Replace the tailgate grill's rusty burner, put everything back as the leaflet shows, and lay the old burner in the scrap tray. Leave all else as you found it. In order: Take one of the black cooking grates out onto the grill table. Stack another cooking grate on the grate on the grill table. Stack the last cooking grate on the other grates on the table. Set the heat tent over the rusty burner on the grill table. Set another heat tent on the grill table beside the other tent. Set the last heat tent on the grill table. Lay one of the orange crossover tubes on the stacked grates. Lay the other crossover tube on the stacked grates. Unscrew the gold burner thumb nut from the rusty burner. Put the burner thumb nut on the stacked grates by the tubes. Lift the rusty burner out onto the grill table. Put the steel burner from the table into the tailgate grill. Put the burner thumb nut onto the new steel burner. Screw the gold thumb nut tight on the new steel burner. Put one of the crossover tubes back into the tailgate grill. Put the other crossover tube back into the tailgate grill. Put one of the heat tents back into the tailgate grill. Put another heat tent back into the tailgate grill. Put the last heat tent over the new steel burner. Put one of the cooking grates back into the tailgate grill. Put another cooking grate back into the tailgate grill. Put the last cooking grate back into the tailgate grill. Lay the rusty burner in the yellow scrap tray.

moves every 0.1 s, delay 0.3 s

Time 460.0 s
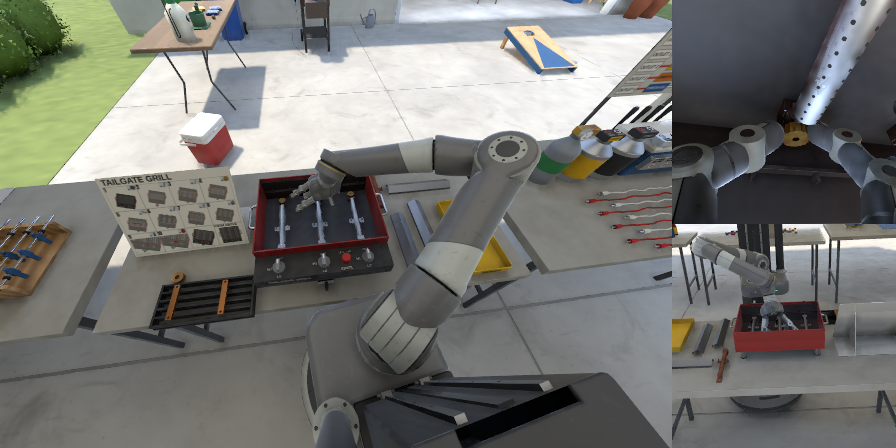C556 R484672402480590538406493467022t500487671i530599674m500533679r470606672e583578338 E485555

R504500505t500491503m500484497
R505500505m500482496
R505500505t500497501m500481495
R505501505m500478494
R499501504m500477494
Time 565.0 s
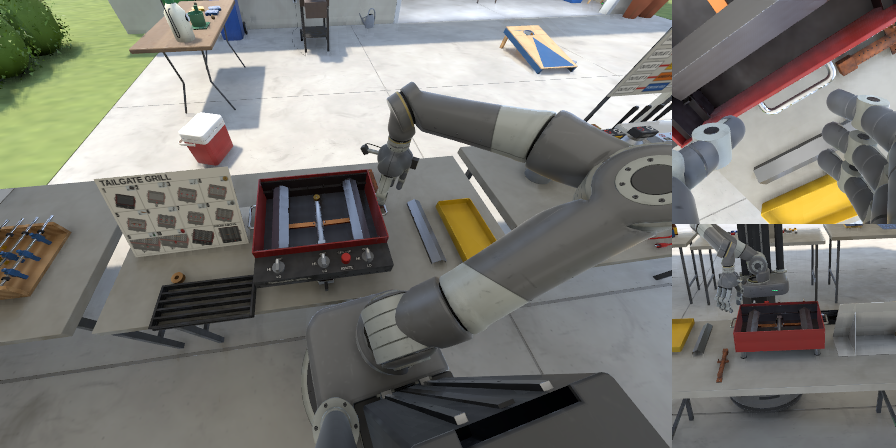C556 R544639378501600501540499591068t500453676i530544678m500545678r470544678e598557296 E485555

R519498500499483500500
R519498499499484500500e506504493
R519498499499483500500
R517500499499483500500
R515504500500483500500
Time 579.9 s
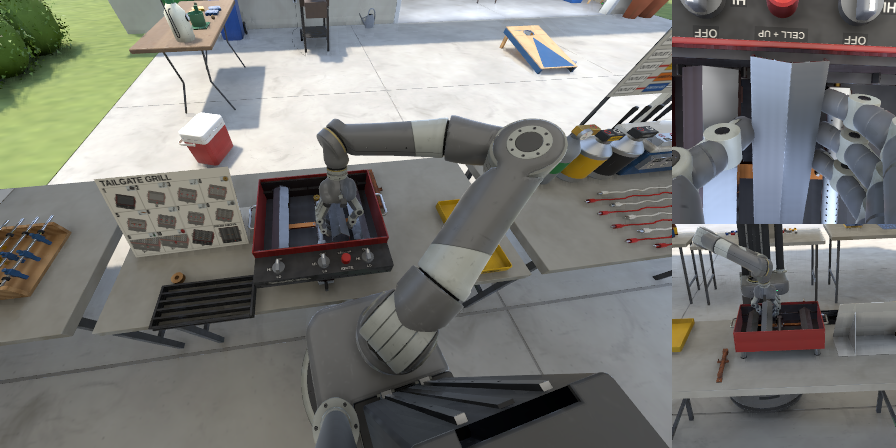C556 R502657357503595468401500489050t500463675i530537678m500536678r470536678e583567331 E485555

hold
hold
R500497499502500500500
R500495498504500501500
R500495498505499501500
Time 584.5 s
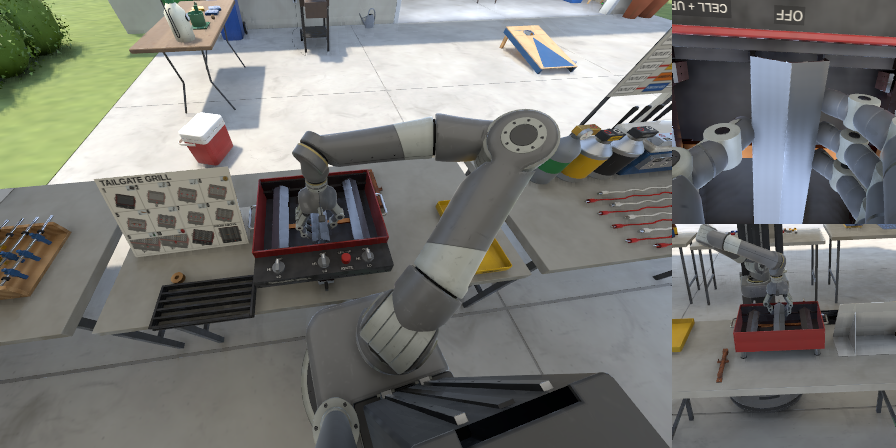C556 R486659356499600492401498488050t500463675i530537678m500536678r470536678e577565333 E485555

R500505501504500501500e503503501
R500505501503500501500
R500506501503500501500
R499506501504500500500
R499505501503500500500
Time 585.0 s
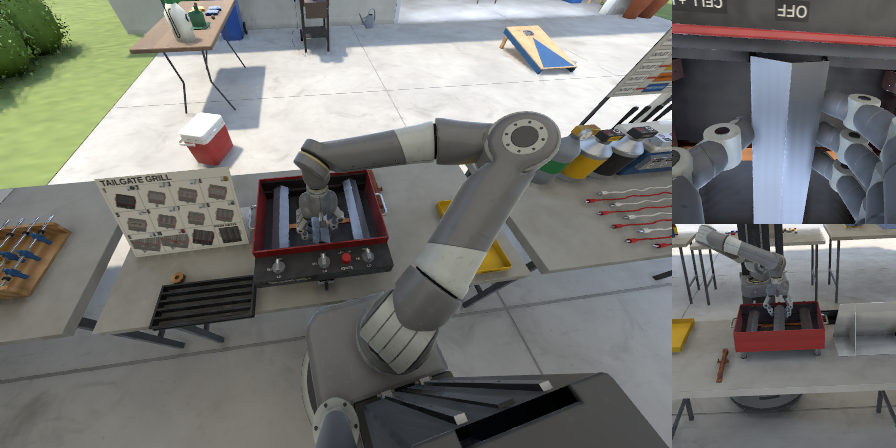C556 R486662356498600497401498488050t500463675i530537678m500536678r470536678e578566333 E485555

R499503500
R500503500502500501500
R500503500
R500503499
R500503499501500500500
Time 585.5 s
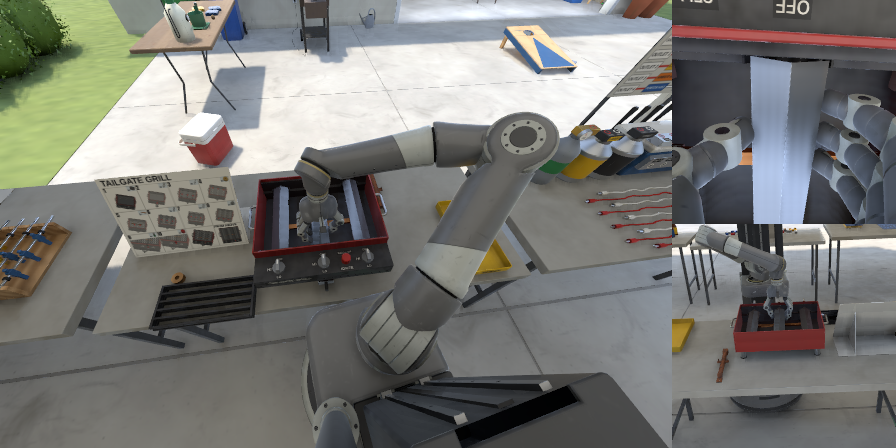C556 R486665356498600501401498488050t500463675i530537678m500536678r470536678e579566333 E485555

hold
hold
R500501500
hold
R500501500500500500500t500525493i500486497m500486497r500485496
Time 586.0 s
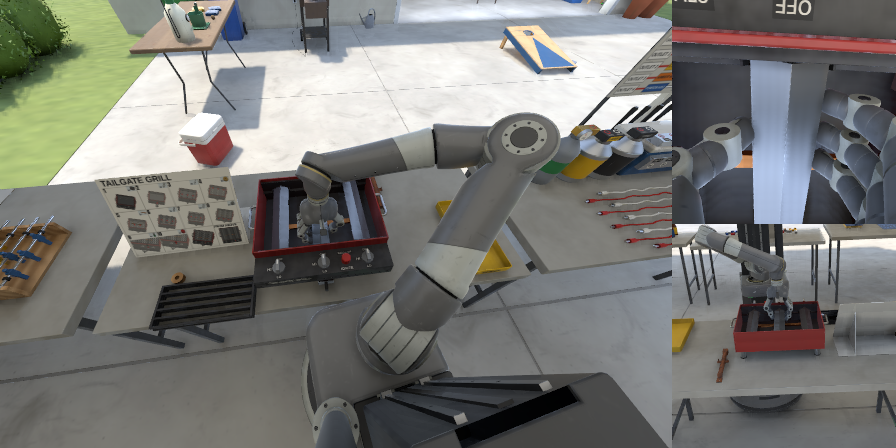C556 R486666356498600502401498487050t500464675i530537678m500536678r470536678e579566333 E485555

Rt500508498i500495499m500495499r500495499
Rt500499500i500501500m500501500r500501500
Rt500498500i500502500m500502500r500502500
Rt500497500i500503500m500503500r500503500
Rt500496500i500504500m500504500r500504500
Rt500495500i500505500m500505500r500505500
Ri500503500m500503500r500503500
Rt500497501
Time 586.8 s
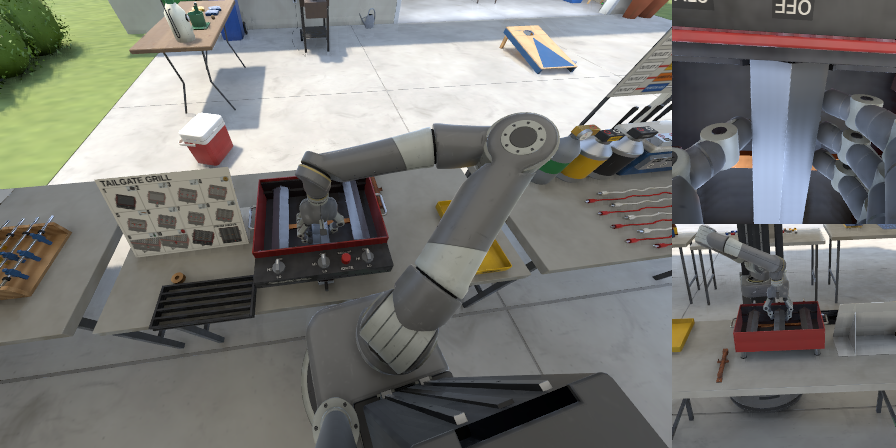C556 R486666356498600502401498487056t500460675i530539678m500539678r470539678e579566333 E485555

hold
R500499500t500498500i500501500m500501500r500501499
R500493500t500499500r500501500
R500486500t500498500i500502500m500502500r500502500
R500483500
R500481501t500498500m500502500r500502500
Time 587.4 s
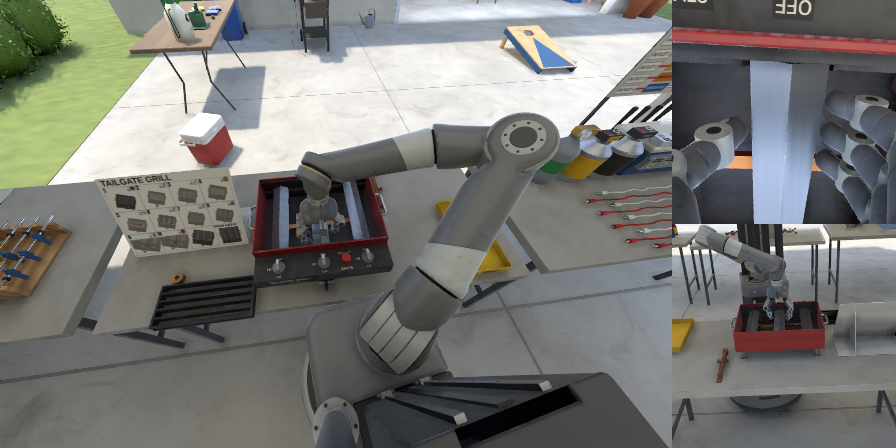C556 R486666356498600502401498487064t500455676i530543678m500543678r470542678e579566332 E485555

R499472503499500499500e499492492
R498463505498500498500t500498500i500501500
R497459505m500501500r500501500
R497461505499500498500
R499476503e495492496
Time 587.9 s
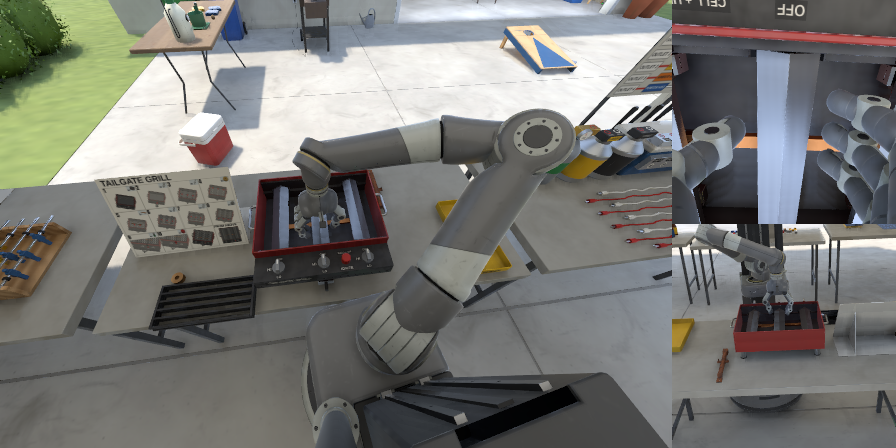C556 R486653357498600501401499487068t500453676i530544678m500545678r470545678e578560327 E485555

hold
hold
R500500500
Ri500501501m500501500r500501500
Rt500493502i500513502m500507502r500511501
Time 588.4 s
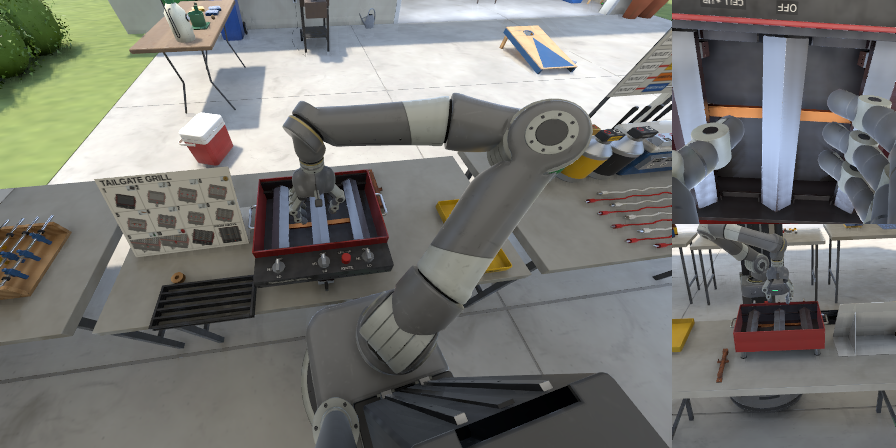C556 R485640358500600500401500487069t500452676i530545678m500545678r470545678e576556325 E485555

Rt500478505i500535501m500522504r500534501
Rt500464503i500555494m500534502r500564488
Rt500463498i500557484m500536498r500558485
Rt500474496i500541482m500526496r500540483
Rt500484496i500520488r500523485
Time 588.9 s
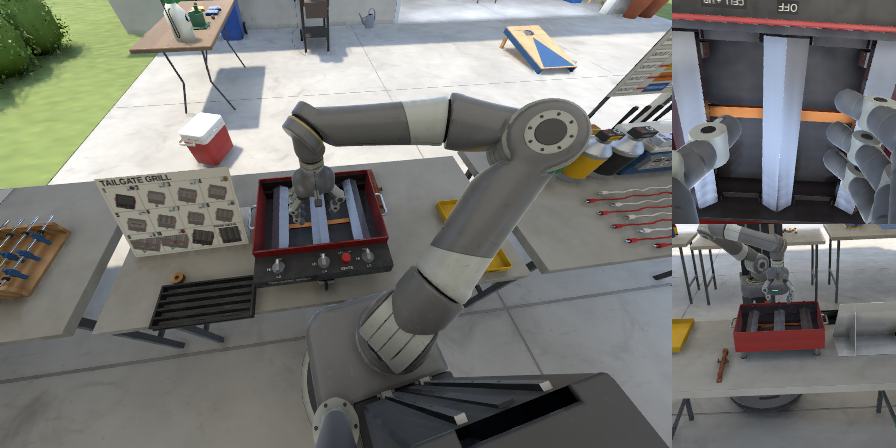C556 R485640358500600500401500487095t500441679i530567681m500559681r470566680e576556325 E485555

Ri500513491r500513490
Rt500497499i500509493
R497500498500499500500t500504499m500496500
R482500490500494500500t500505500m500495500
R465500482500487500500t500508499i500502498m500491500
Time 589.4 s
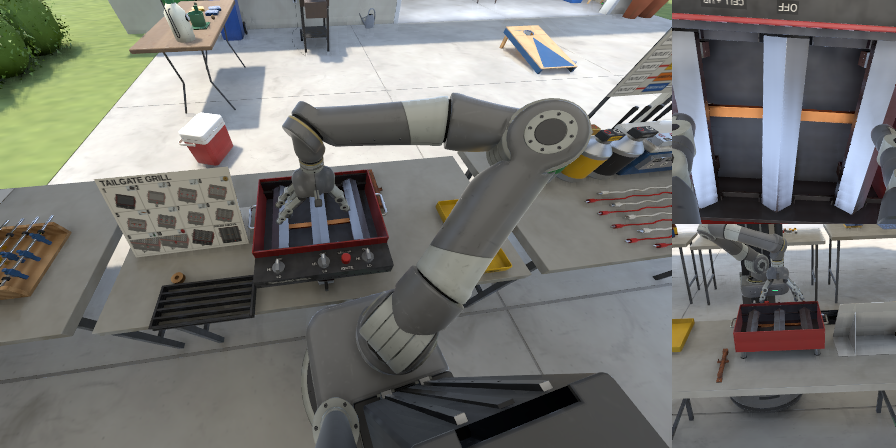C556 R485640358500600500401500487153t500407676i530620661m500590678r470623658e576556325 E485555

R456501478500484500500t500511500m500489500
R456501477499484500500t500511500m500489500e465501521
R457501477500485501500t500509500m500489500
R456501478500485501500t500507499m500489499
R456501477500484500500t500505499m500489499e460501516
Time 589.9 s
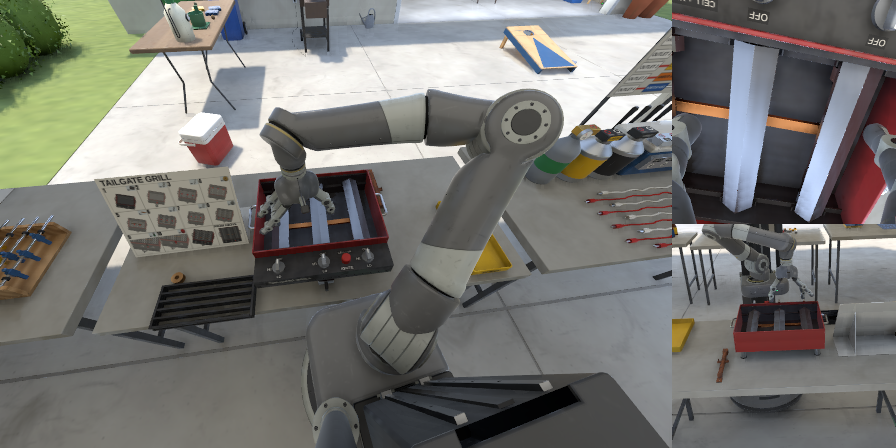C556 R470640351501600500405501468137t500418676i530621660m500578678r470624657e563555333 E485555

R457501477500484501500t500506500m500489500
R463504477499483501500t500507500m500487500
R468506477500483501500t500508500m500487501
R468508477500482501500t500509500m500488500e468507509
R468508477500482501500t500509500
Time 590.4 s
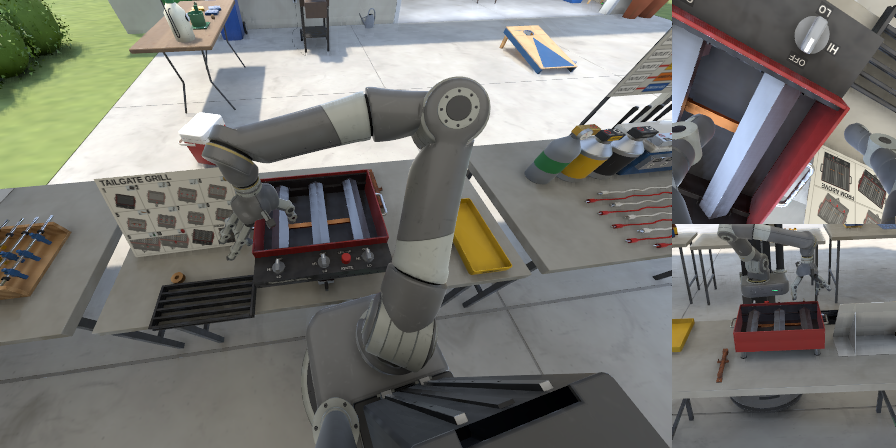C556 R445641338501600500419501441111t500428676i530621660m500562678r470624657e540555341 E485555

R468509477500482501500t500509500m500495500
R469510476500483501500t500509500m500492493
R469510476500483501500t500510500m500495496e465510504
R467508478500482501500t500510500m500493490
R468508478499482501500t500509498m500496493
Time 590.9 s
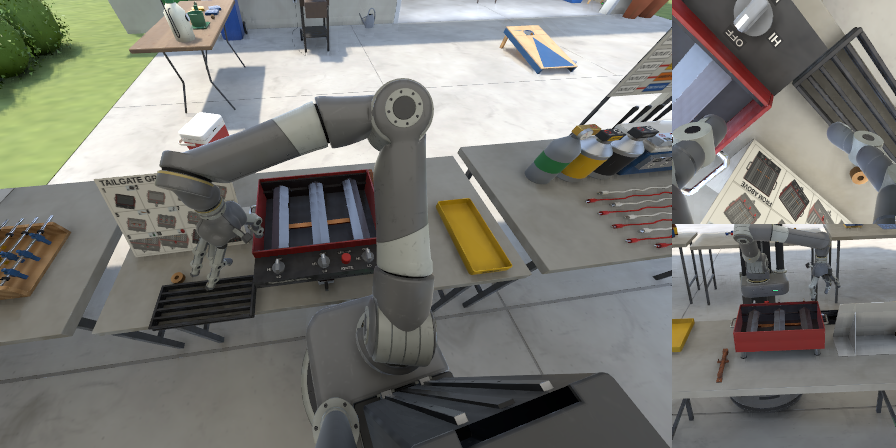C556 R427645325501600500444501417085t500439676i530621660m500548678r470624657e520558344 E485555

R469510477500482501500t500511491m500496493
R471519481500483501500t500512486m500496493e466516500
R472527485500484501500t500512484m500496493
R474532487500484501500t500509488m500496495
R475533486500484501500t500506496m500497499
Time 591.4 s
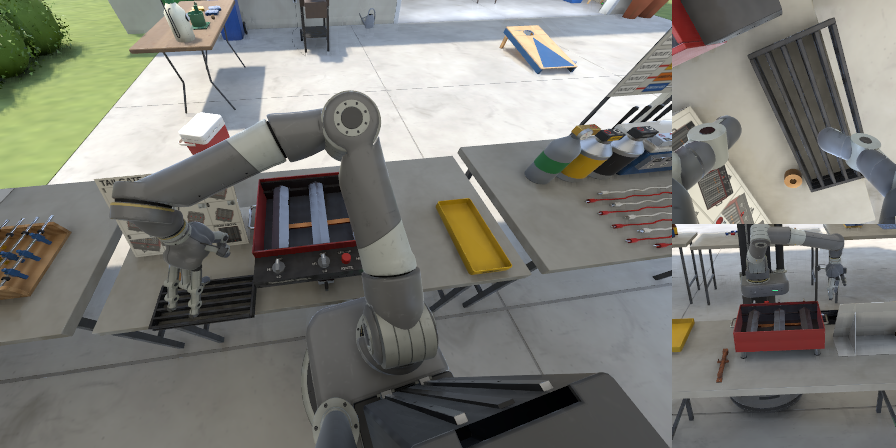C556 R409651313501600501476501403061t500454672i530621660m500538666r470624657e499565343 E485555

R474533486500484501500t500505504i500501499m500486496r500495504e469524499
R475532487500485501500t500496504i500503497m500497500r500501500
R485529493500491501500t500498499
R496527498t500499496
R501525500t500501497i500504496m500502500e498516506
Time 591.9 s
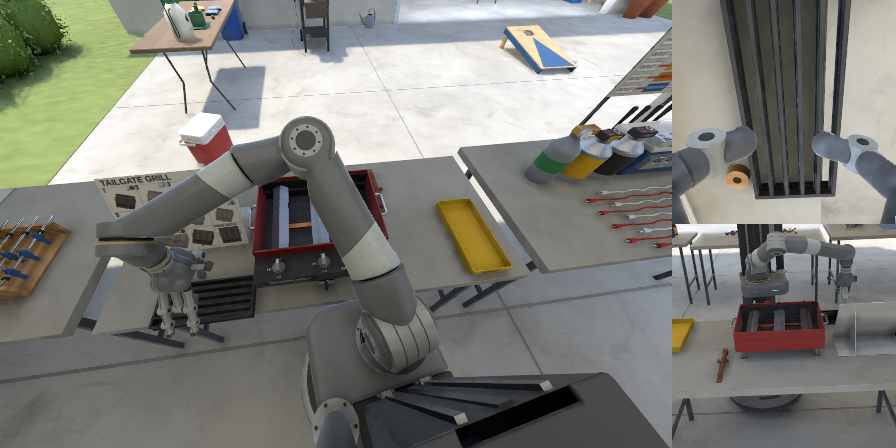C556 R394670305501600500507500400038t500467661i530621661m500528659r470622659e481577342 E485555

R502523500t500499500m500498499
R501514500t500506499i500502499m500486494r500495504
Rt500502500i500505496m500501500r500499500
hold
Rr500503498
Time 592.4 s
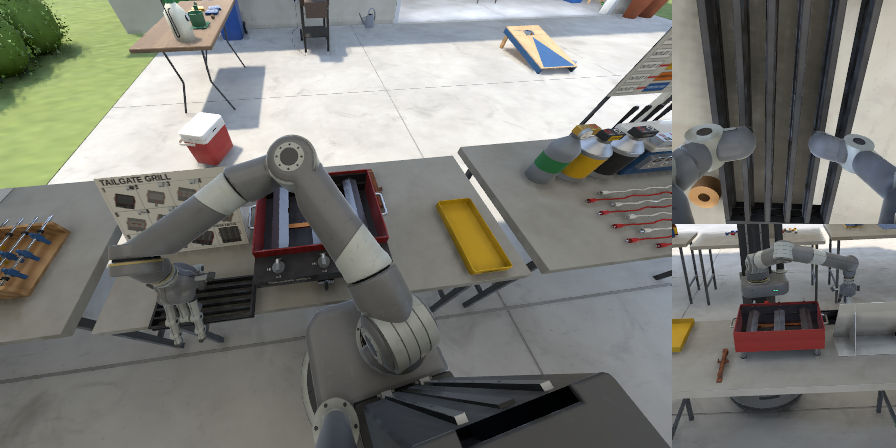C556 R392683303500600500512500401041t500465658i530620661m500529660r470625657e478583343 E485555

R500500500
R500503500
R500506500500499500500
R500507499
R500506499
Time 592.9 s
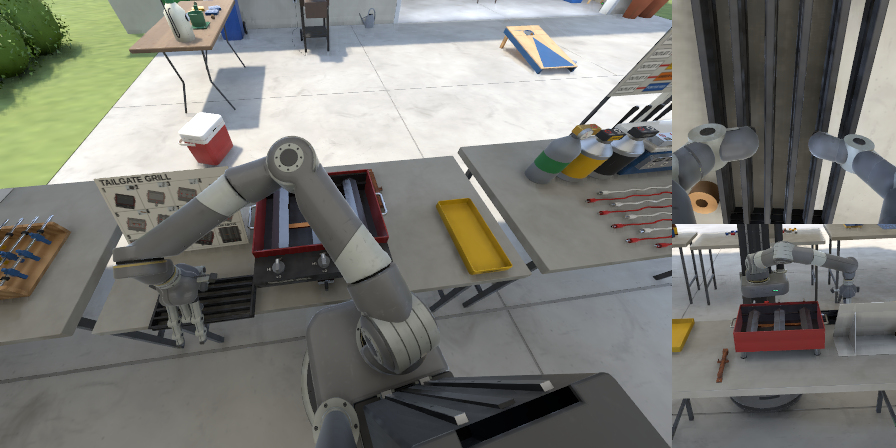C556 R392684303500600500512500401040t500468658i530624657m500530660r470626656e477584343 E485555

R499504500
R499503501
R500503500
R500503500
R500502500
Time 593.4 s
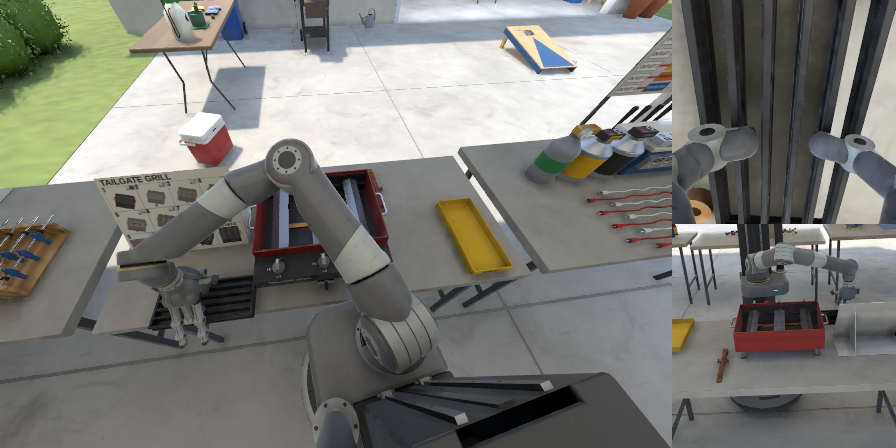C556 R392687303500600500512500401040t500468658i530624657m500530660r470625657e476585343 E485555

hold
Rt500504500m500497501
Rt500506499i500499501m500495499r500499500
Rt500512496i500496504m500485494r500496503
Rt500517493i500493506m500477488r500493506
Ri500492507m500481491r500493506
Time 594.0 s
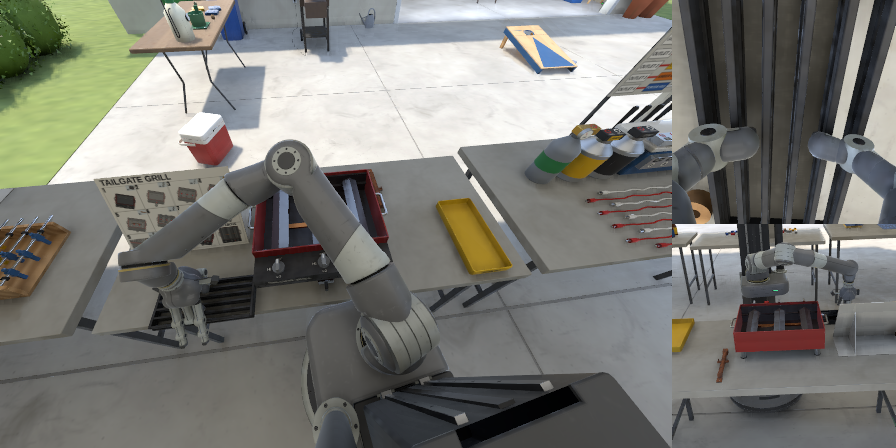C556 R392688303500600500513500401034t500470657i530625657m500528659r470624658e476586343 E485555

Rt500511496i500492506m500491498r500492506
Rt500492505i500506495m500514510r500510492
hold
Rm500514507r500512490
Rm500507503
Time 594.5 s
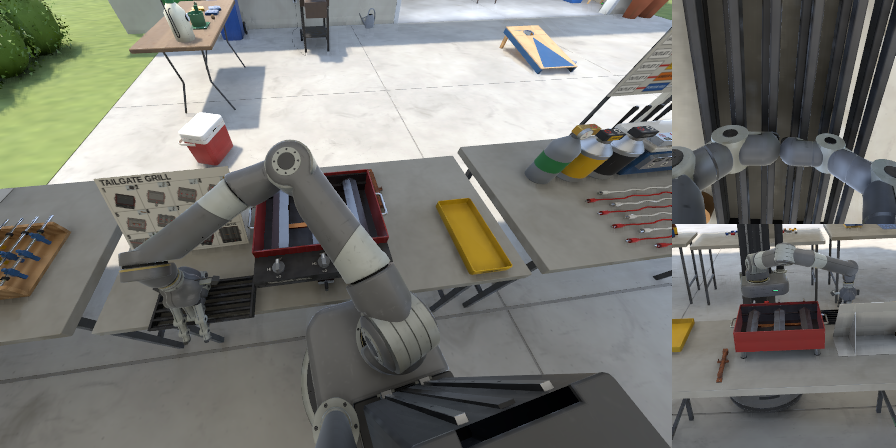C556 R392688303500600500513500401002t500484653i530616664m500510653r470613667e476586343 E485555

Rm500505502
Rm500505502
Rm500505503
Rm500505503
Rm500505503
hold
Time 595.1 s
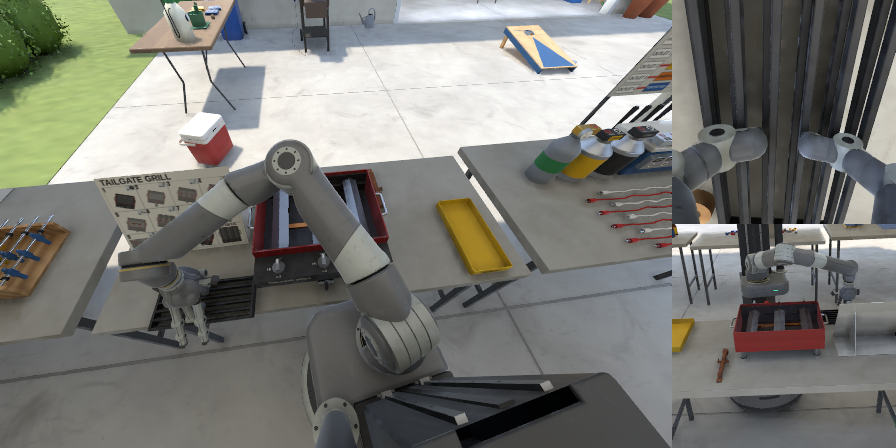C556 R392687303500600500512500401026t500474658i530624657m500523659r470625657e476586343 E485555

Rm500505503
hold
Rm500505504
R500501500m500506504
R501499500
R501498500
R501498500501500500500t500497500m500508503
R501498499
R501499497t500496500m500505500
R501499497t500496500m500500498
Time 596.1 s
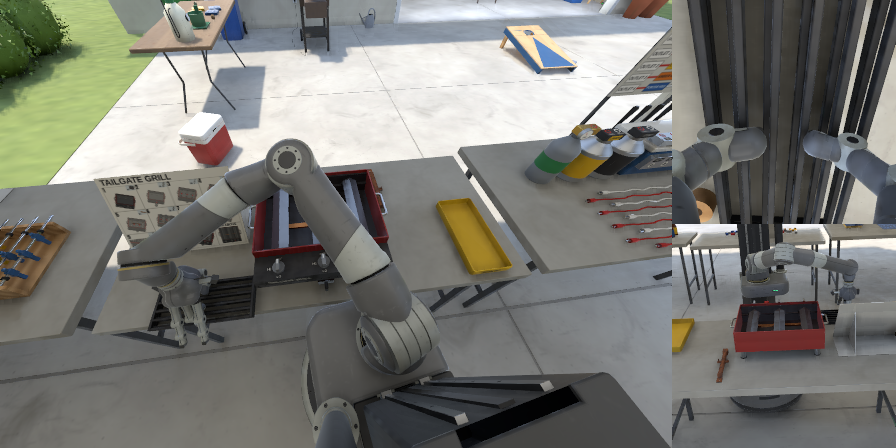C556 R392687303500600501512501401031t500474658i530624657m500527662r470625657e477585343 E485555

R501499498m500498497
R500499499
hold
hold
hold
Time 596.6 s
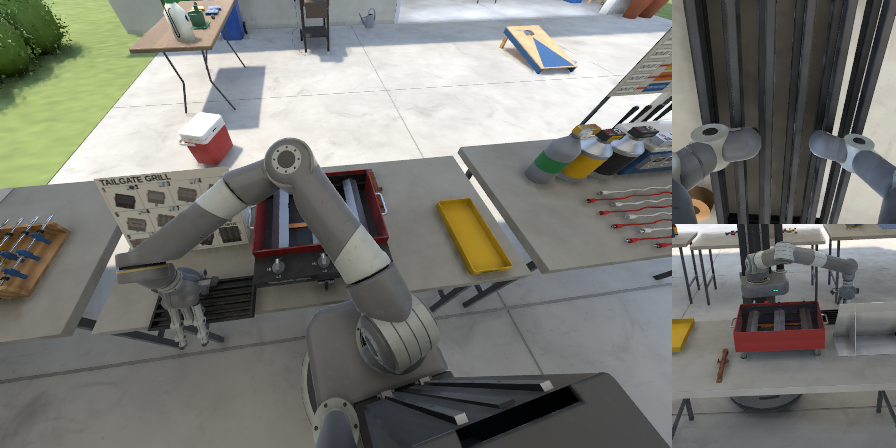C556 R392686302500600501512501401038t500469658i530624657m500530660r470625657e476584343 E485555

R501501500
R501502499
R501502500
Rt500502500m500497500
R500501501t500504499i500499500m500494498r500499501
R500502500t500503500i500500499m500497500r500500499
R500502500t500504499i500499500m500494498r500499501
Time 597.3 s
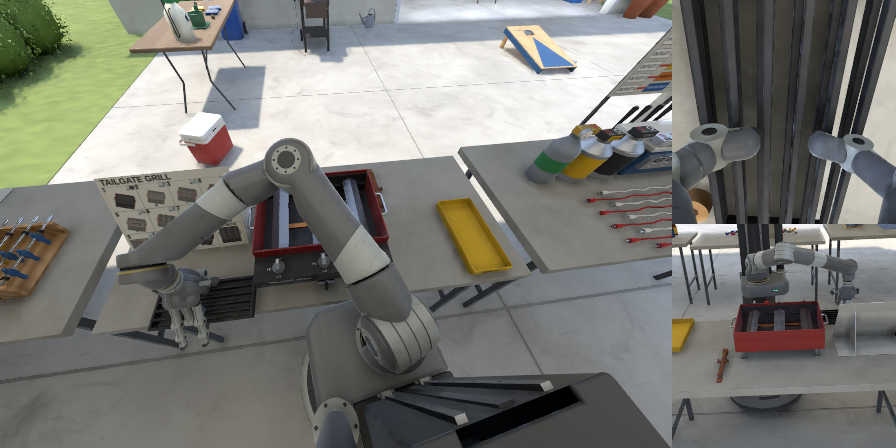C556 R392687302500600501512501401037t500469658i530624657m500529660r470625657e476584343 E485555

R501502500t500509496i500495504m500486494r500496503
R501502500t500500499i500501500m500498500r500502498
Rt500505498i500499502m500490497r500499500
R501502500t500504499i500492506m500492498r500492506
Ri500493506r500492506
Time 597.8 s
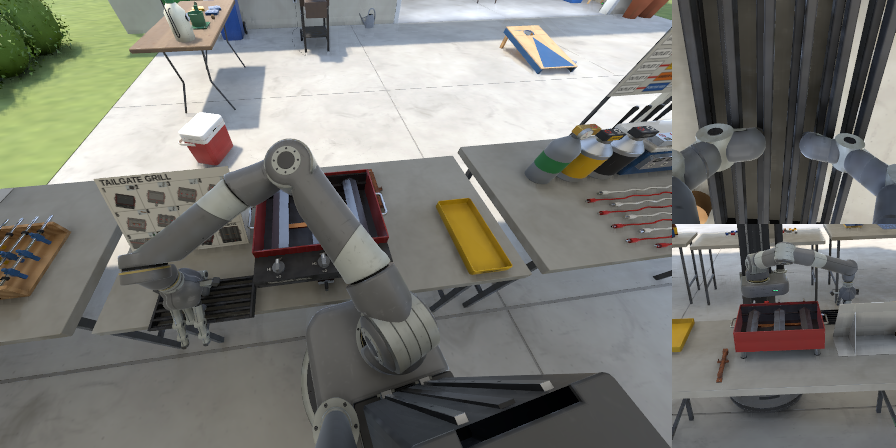C556 R392688302500600501512501401026t500473657i530621659m500523658r470621660e476585343 E485555

Rt500503499i500492506m500495498r500492506
Rt500502499i500492506m500496499r500492505
Rt500504499i500493505m500495498r500492505
Rt500510496m500484493r500493504
Rt500518491i500498501m500474484r500495503
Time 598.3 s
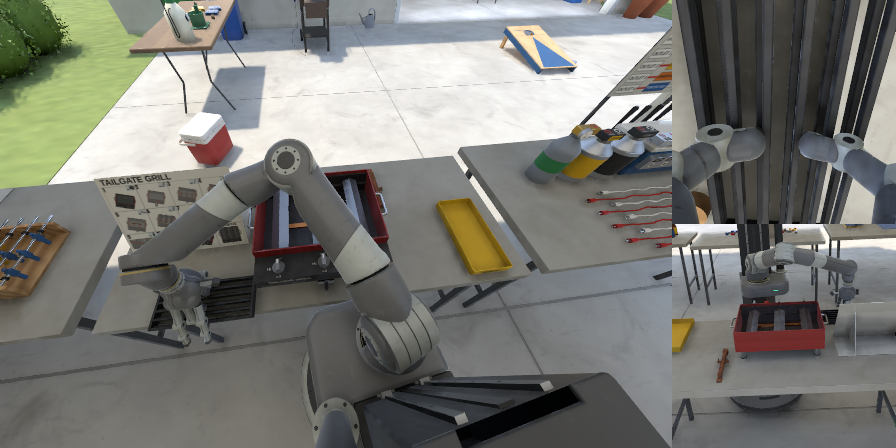C556 R393688302500600501512501401026t500473657i530614666m500522659r470612666e476585343 E485555

Rt500521489i500497502m500468480r500494504
Rt500521488i500495503r500494504
Rt500522488i500494504m500467479r500493504
R500501500499500499500r500493504
Ri500496502r500494503
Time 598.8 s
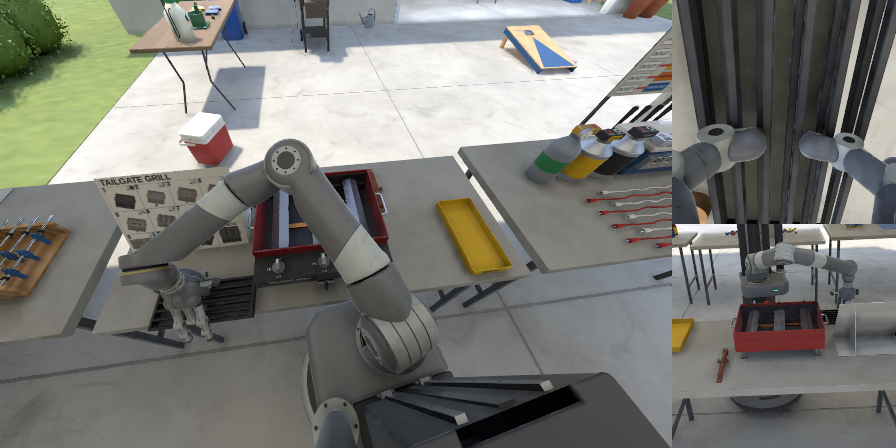C556 R392688302500600501512501401025t500474658i530607670m500522659r470603672e476585343 E485555

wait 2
Ri500498501m500466477
Ri500497501r500499500
R500502500500500500500
hold
Ri500496501
R500501500
